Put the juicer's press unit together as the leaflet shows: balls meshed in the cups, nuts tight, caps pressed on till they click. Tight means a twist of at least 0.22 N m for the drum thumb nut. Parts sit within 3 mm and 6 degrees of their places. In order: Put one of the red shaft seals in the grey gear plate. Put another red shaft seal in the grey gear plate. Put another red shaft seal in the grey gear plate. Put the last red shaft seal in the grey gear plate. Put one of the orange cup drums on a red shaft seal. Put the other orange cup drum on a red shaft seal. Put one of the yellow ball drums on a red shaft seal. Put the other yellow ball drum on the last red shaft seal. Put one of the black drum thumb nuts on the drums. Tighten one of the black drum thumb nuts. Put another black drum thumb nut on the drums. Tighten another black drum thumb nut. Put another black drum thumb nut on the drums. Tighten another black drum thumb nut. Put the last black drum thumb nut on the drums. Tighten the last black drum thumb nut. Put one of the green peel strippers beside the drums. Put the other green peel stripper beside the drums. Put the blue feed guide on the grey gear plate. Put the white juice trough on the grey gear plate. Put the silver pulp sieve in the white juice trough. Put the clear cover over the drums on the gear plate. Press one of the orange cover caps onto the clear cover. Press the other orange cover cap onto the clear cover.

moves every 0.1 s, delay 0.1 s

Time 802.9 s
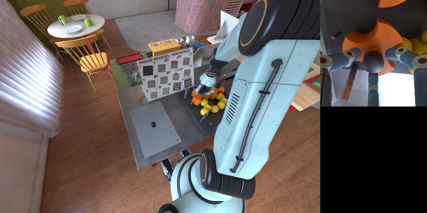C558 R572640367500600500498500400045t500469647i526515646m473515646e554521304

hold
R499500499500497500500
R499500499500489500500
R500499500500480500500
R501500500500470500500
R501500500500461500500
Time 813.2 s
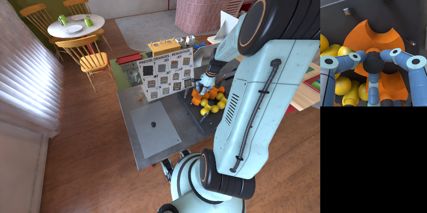C558 R572640367500600500537501593027t500479646i519509646m481511646e554521304

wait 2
R501500500500502500500
R501500500500504500500
R501500500500504500500
R501500500500504500500
hold
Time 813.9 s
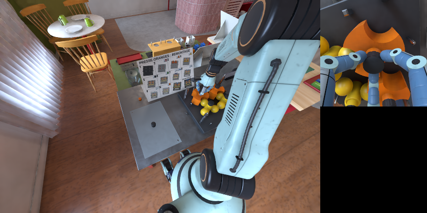C558 R572640367499600499541501591027t500479645i519510646m481511646e554521304

Ri473497486m520482486
hold
hold
R501499500500502500500
R501499500501504500500
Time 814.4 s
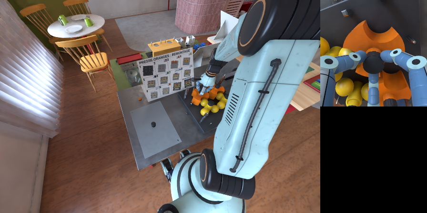C558 R572640367499600499542501591027t500479645i518510645m481511646e554521304

R501500500501505500500
R501499500500505500500
hold
hold
R501499500500502500500
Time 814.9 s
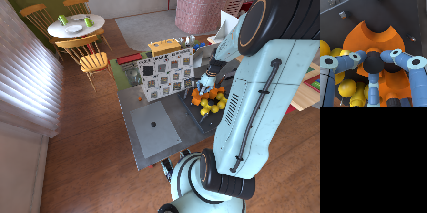C558 R572640367499600500548501588027t500479646i518511645m481511646e554521304

R501500500500504500500
R501500500500505500500i473495486m521481485
R501499500500504500500
hold
hold
